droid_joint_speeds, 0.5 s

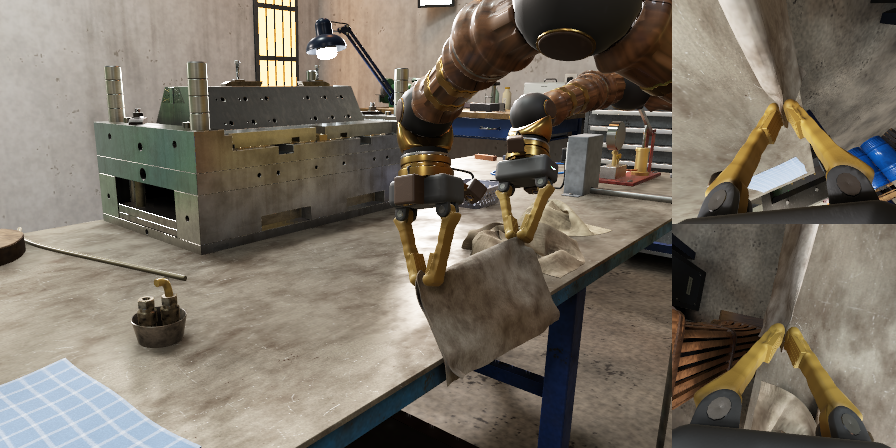R joints 103 5 79 92 120 52 -9, 369 158 89, -20 50 -84, 97 0 -23, 2. L joints 142 57 30 112 106 88 -54, 368 408 84, -23 26 -94, -97 0 24, 3. Torso joints 244. Camera -13 969 315, 67 -70 -24, -72 -69 0

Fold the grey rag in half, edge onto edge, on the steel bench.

[-0.16, -0.10, -0.03, -0.46, -0.09, 0.06, -0.38, 1.00, -0.36, -0.24, 0.12, -0.43, -0.04, -0.30, -0.09, 0.95, 0.000]
